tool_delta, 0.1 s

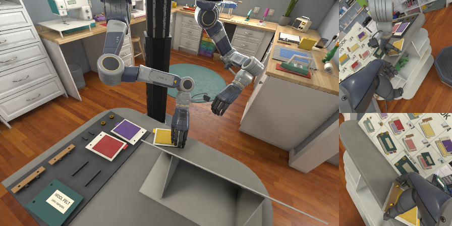R 100 567 448, 0 100 0, -8 0 -100, 96, tips 15 -10 124, 21 102 125, 4 102 125, -13 97 122, -27 98 106. L 282 494 571, 0 100 0, 83 0 56, 41, tips 15 -19 124, 21 -75 125, 4 -74 125, -12 -75 121, -28 -76 109. Base. Camera 597, 5 69 73, 100 -7 0

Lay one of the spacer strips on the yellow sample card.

R500500512500500500486t500508502i500496501m500497500r500501500l500501500 L500500500500500500499t500500500i500500500m500500500l500500501 B500500500
